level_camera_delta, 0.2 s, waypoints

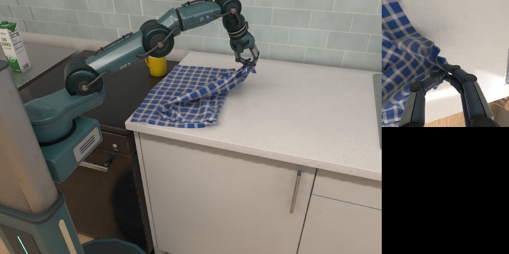R 181 498 1048, 38 91 18, 90 -32 -31, 0, tips 0 -6 120, 10 3 123, -10 -1 122. Camera 699, -2 58 81, 100 4 0

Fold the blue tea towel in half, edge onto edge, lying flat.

R531532476500503496500t500524484i500478487m500482488
